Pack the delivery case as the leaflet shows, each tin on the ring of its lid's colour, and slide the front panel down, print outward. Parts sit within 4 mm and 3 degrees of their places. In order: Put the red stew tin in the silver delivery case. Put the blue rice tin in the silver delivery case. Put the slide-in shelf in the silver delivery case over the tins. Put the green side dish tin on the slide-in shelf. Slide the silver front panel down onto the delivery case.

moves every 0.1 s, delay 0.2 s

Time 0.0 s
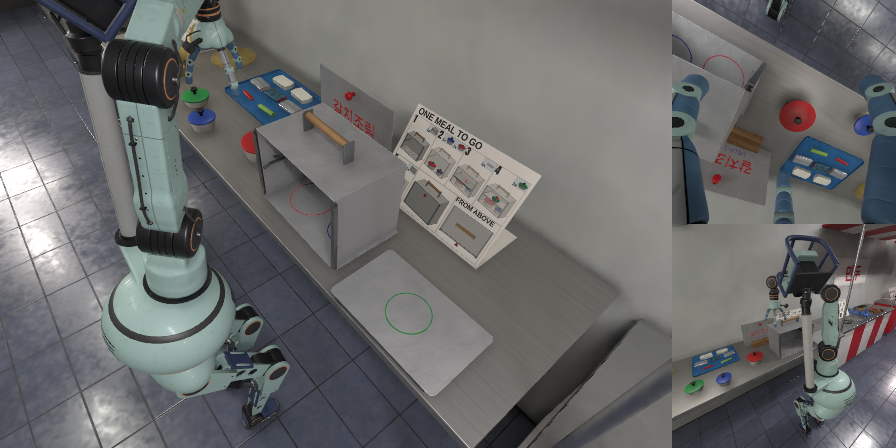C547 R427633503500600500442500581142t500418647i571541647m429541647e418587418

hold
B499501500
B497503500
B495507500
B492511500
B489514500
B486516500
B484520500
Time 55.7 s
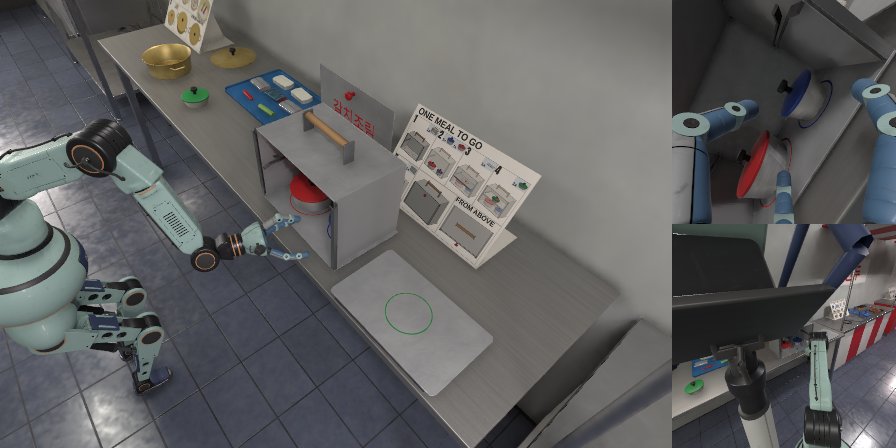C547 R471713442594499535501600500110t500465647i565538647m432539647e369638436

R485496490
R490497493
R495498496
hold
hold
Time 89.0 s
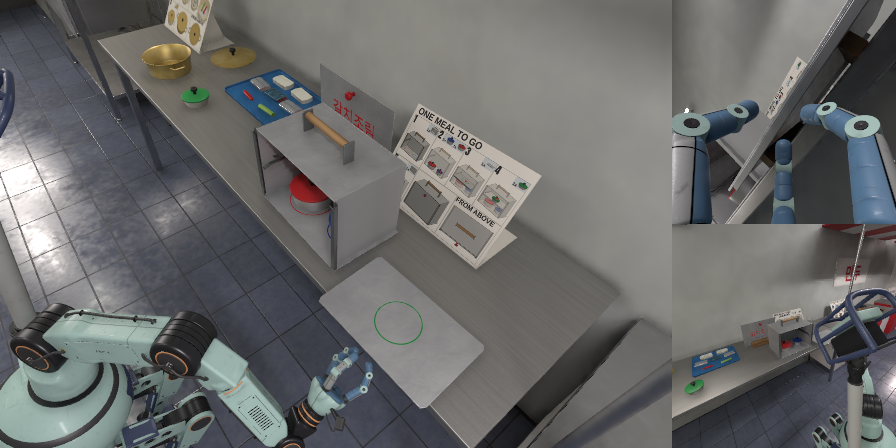C547 R514732359566450556538587532043t500465647i523513647m477513646e424696350

R504500504
R505500503
R505499503
R504498503
R504498504
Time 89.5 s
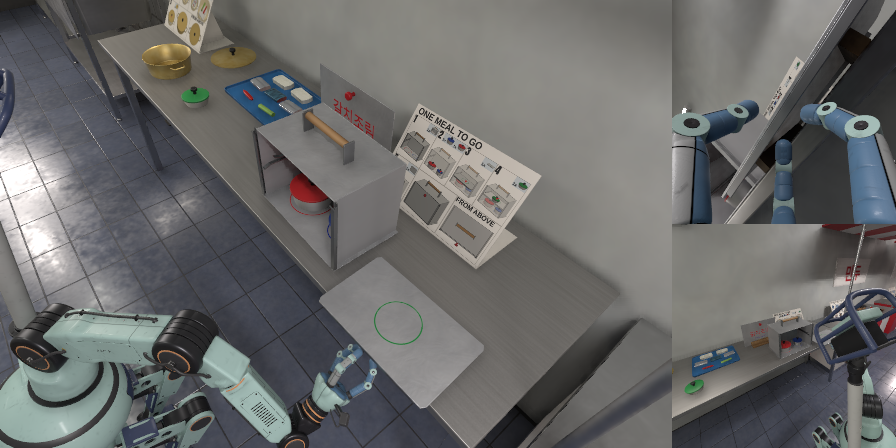C547 R517732361567450556538587532043t500465647i523513647m477513646e425697351

R504498504
R504497503
R504496503
R503497503
R503497503
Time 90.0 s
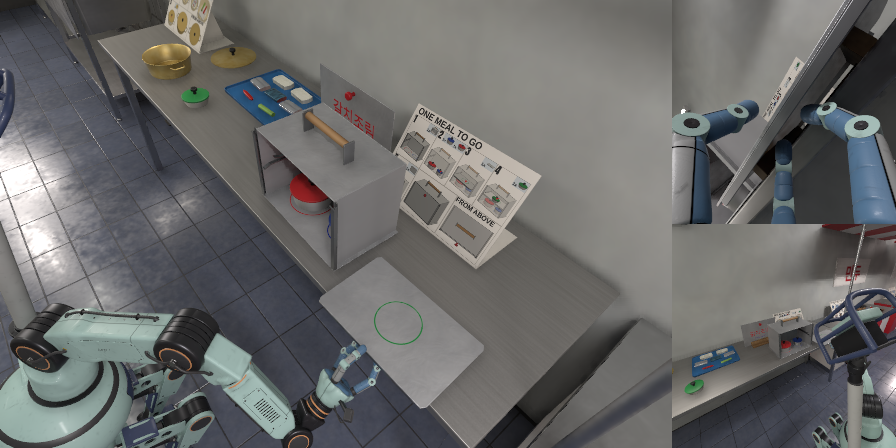C547 R519730362567450556538587532043t500465647i523513647m477513646e425697352

R504497502
R504497502
R504498503
R503497503
R503498503
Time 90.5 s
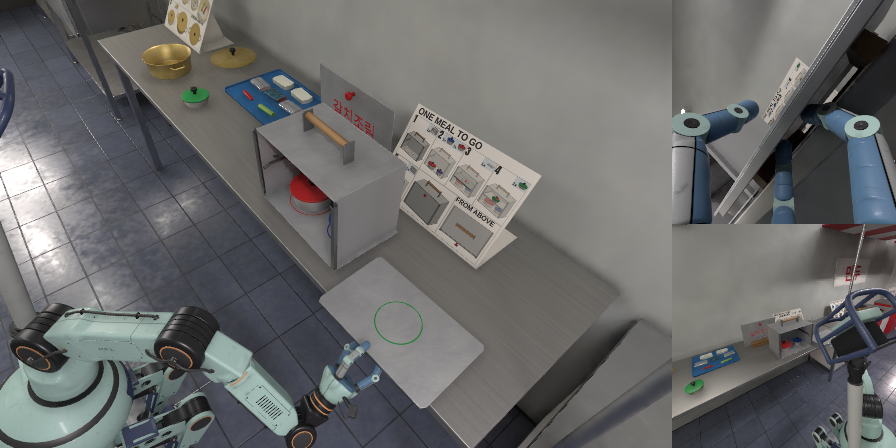C547 R521729364567450556538587532043t500465647i523513647m477513646e425697353

R502499502
hold
hold
Rt500507500
Rt500506502
Rt500507502
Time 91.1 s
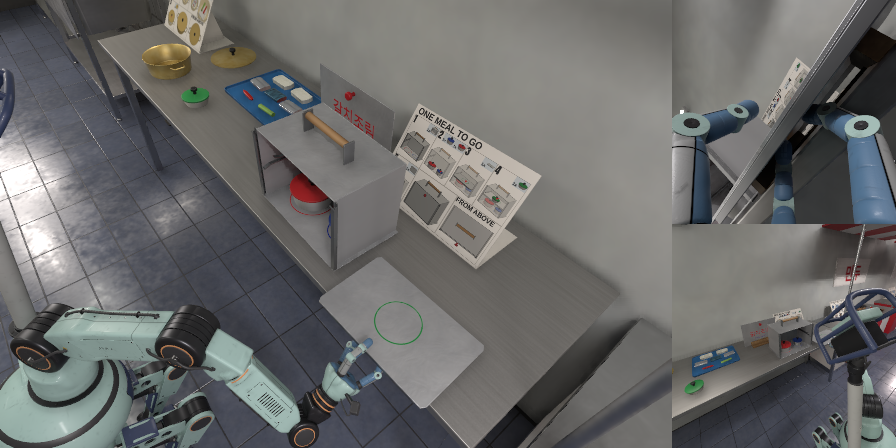C547 R522728365567450556538587532042t500466647i523513647m477513646e425697354

Rt500507501
Rt500509500
Rt500510499
Rt500510499
Rt500511498
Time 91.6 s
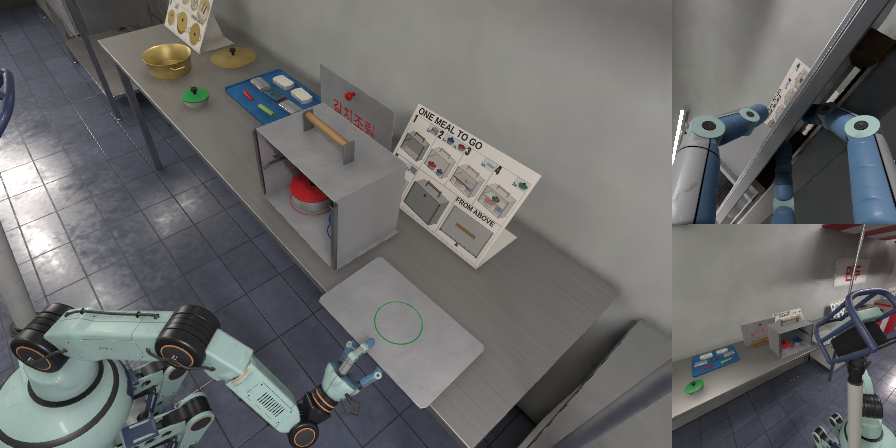C547 R522728365567450556538587532034t500477648i523513647m477513646e425697354

Rt500511497
Rt500512496
Rt500512496
Rt500512496
Rt500512495i500499500
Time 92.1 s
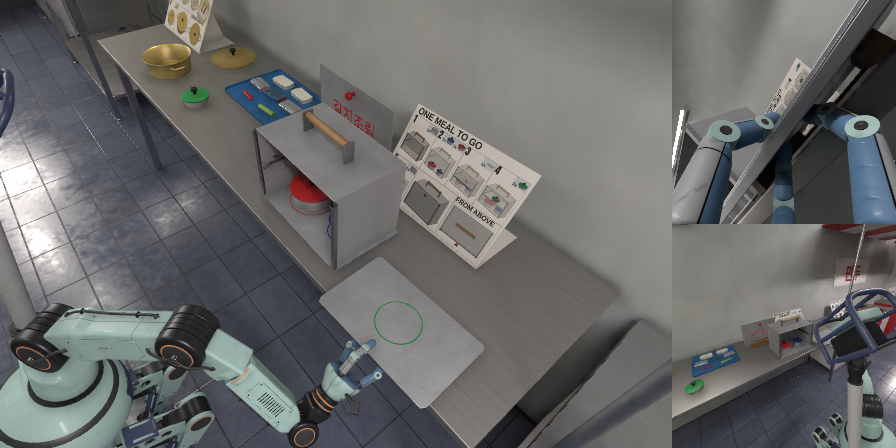C547 R522728365566450556538587532025t500491646i523514647m477513646e425696354

R501502501t500514493i500498500
Rt500516491i500496500m501497501
Rt500516489i500495499m501496500
Rt500516489i500493499m502494500
R500502501t500516489i501492498m501493499
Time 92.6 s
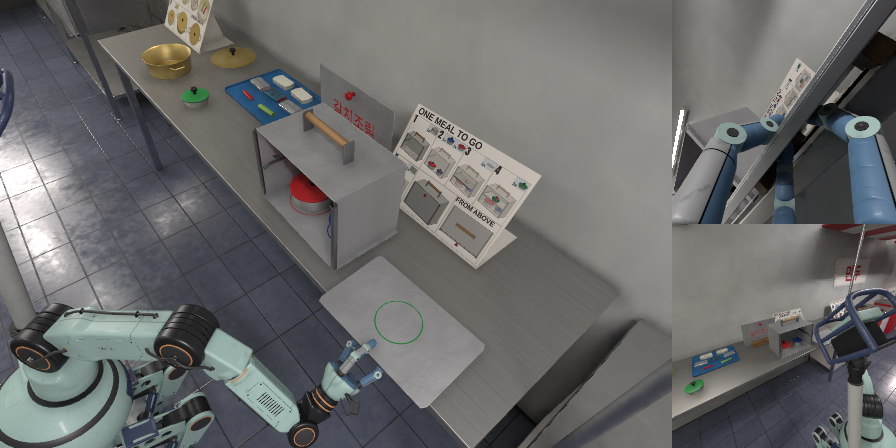C547 R522727365567450556538587532024t500495646i523515647m477515647e425696354

hold
R501501501
R501500500
R500498500501500499500t500503498i499498501m500498499
R500497500t500504497i499497501m499496498
R500496501i499495501m499494498
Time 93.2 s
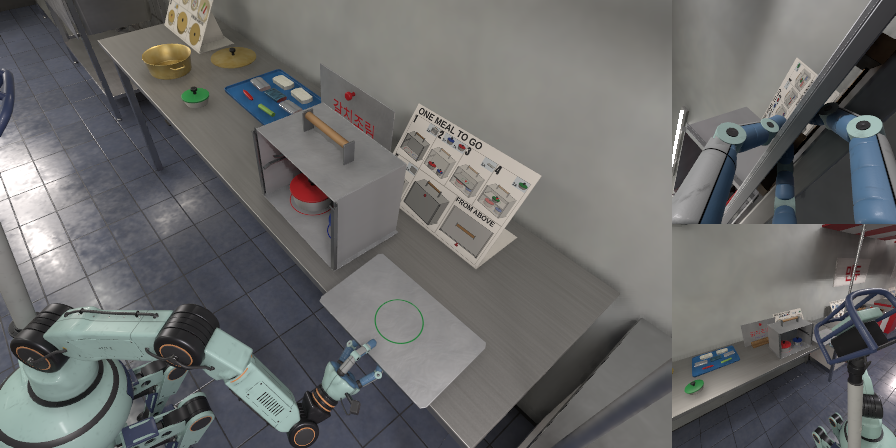C547 R522727365567450556538587532024t500495645i523515646m477515647e425696354

R500494500501500498500t500507496i499492500m499491498
R500494500t500510495i499489499m500490498
R501495500502500498500t500512494i498489498m502489499
R501494500
R500495500502500498500
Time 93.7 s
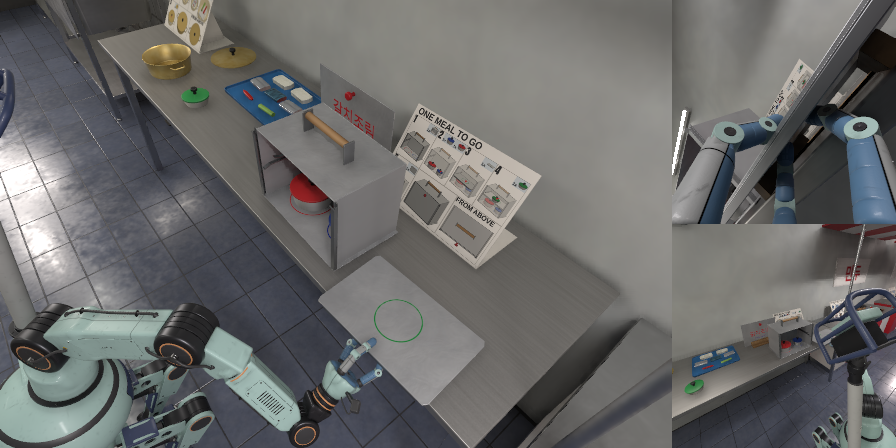C547 R522725365566449555539586533025t500494645i522515648m476515646e425695354

R500495500
R500497501
hold
hold
R500499500501500499500
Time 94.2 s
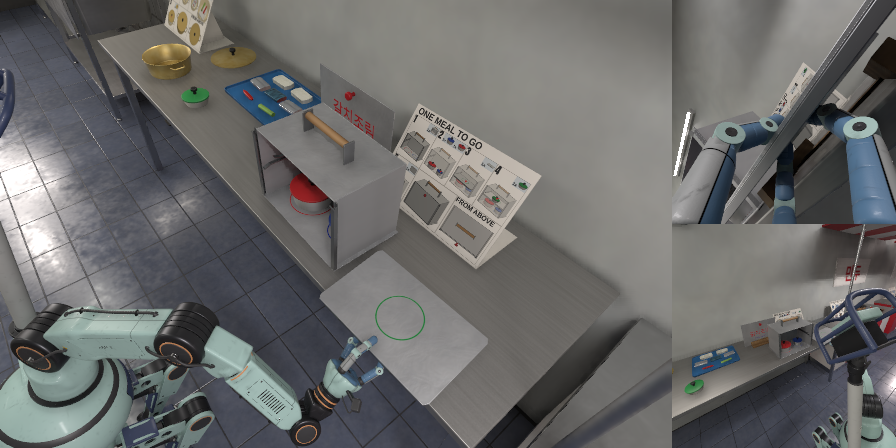C547 R522723365565447554541585534024t500494646i523515648m477515647e425695355

hold
hold
R499496499
R497492498
R494488497500501500500
R492486496500501501500
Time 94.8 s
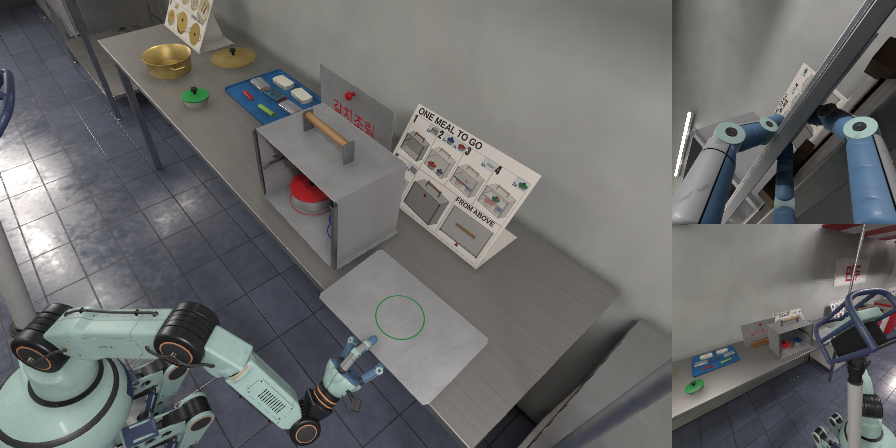C547 R522722365565447554541585534024t500494646i523515648m477515647e424694355

R490483494
R488481492500501501500
R486481490
R485482490500501500500
R483484489500501500500
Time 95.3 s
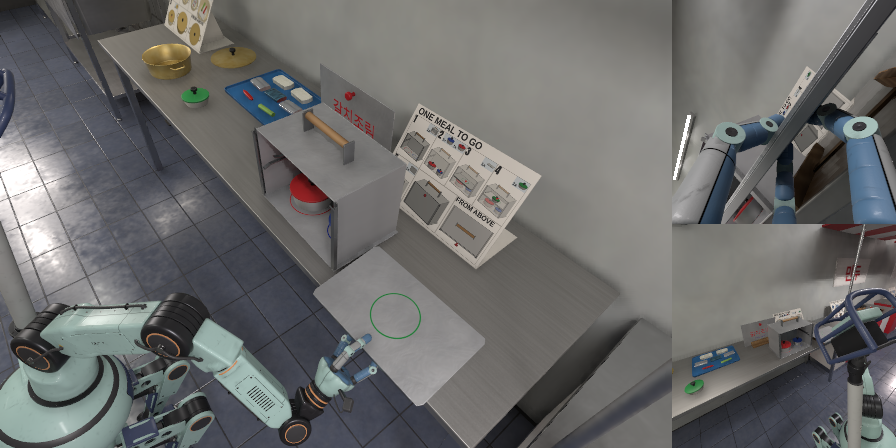C547 R517714362568449553539586533024t500494646i523515648m477515647e419682354

R482486489499500500500
R481487488499500500500
R482489487500501500500
R481490487
R481491487500500500500
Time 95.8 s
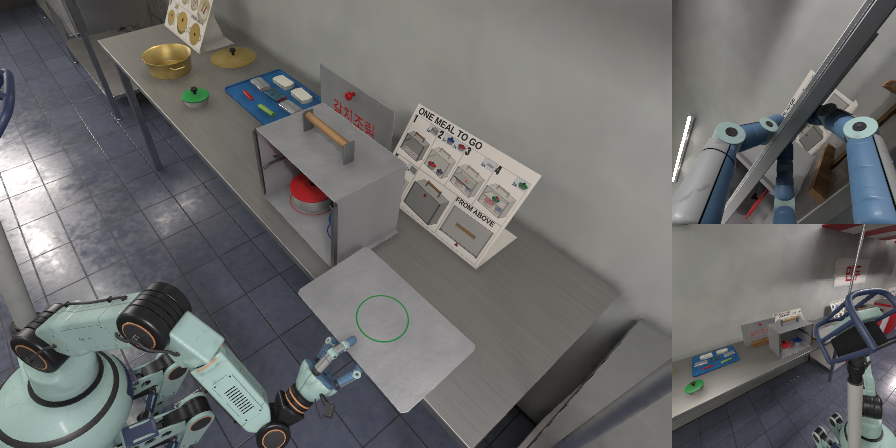C547 R506706355570451553538587530024t500494646i523515648m477515647e413672352

R481491486500500500500
R481492486
R480493486500501499500
R480495486
R482496487500500500500
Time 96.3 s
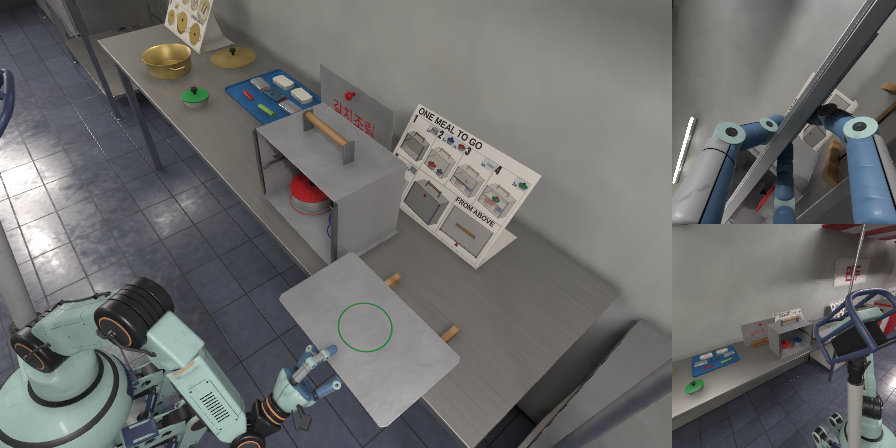C547 R497702348570452553537588530024t500494646i523515648m477515647e407665349

R486496491
R489497494
R492497496
R496498498
hold
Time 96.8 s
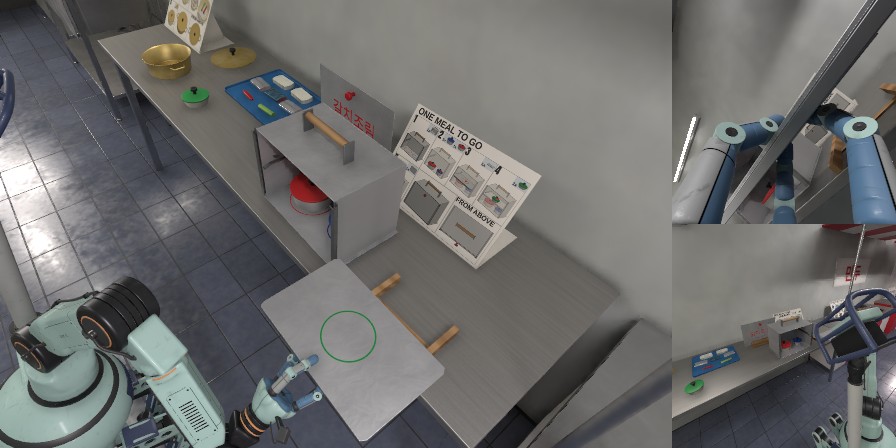C547 R488701342571454553537589529024t500494646i523515648m477515647e404662347

hold
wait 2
B500501500
B500503500
B500507500
B500510500
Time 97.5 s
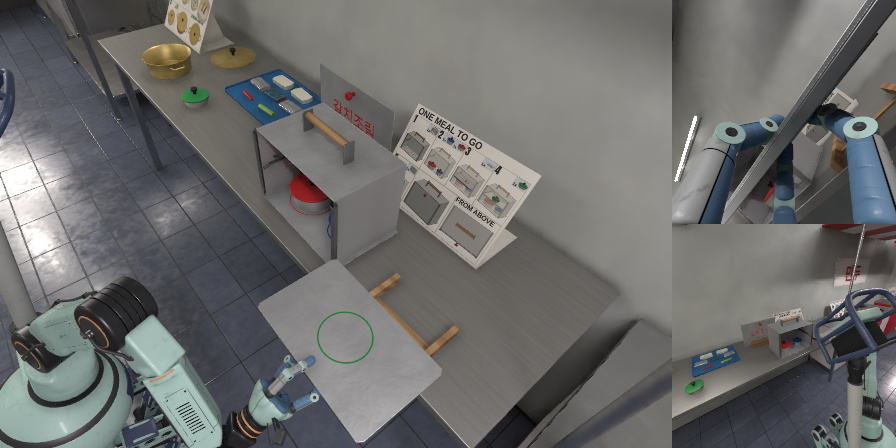C547 R488701343571453553537588529024t500494646i523515648m477515647e404662348

B500514500
B499517500
B499520500
B499523500
B499526500
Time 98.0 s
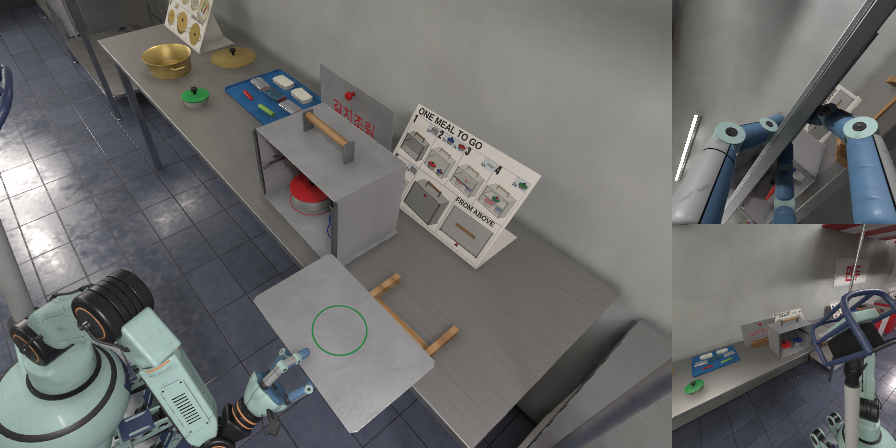C547 R483701348571453553537588529024t500494646i523515648m477515647e399662354

B499529500
B499531500
B499533500
B499535500
B499536500
